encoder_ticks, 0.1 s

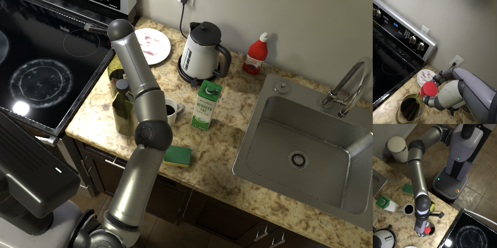R joints 120 5 72 55 -73 -59 53, 626 106 1230, -3 31 -95, 100 5 -1, 27, tips 13 19 104, 20 60 105, 5 58 105, -9 36 47. Torso joints 844. Camera -13 -303 2091, 47 10 -88, 38 -92 9
3415,2109,2865,2676,1221,1382,2656,27,13,19,104,20,60,105,5,58,105,-9,36,47,844

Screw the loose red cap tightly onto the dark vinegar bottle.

3479,2045,2767,2702,1170,1332,2987,13,15,32,101,18,50,103,5,52,103,-9,36,47,844
